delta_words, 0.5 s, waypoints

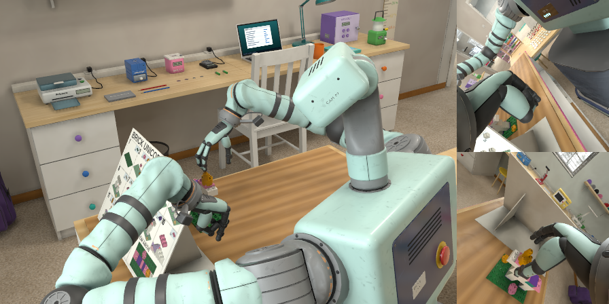R -56 585 1100, -2 100 -7, -87 -5 -49, 64, tips 13 1 105, 20 78 106, 5 77 105. L -45 586 775, 3 100 1, -84 3 -54, 0, tips 18 -37 67, 15 -40 105, 5 -37 63. Base. Camera 797, -2 45 89, 100 4 0

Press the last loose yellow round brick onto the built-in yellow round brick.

R right 83 down 19 away 43 cw 17 open 16t500493500i500507500m500508500 L right 1t501500500i500500501m500500500 B500500500
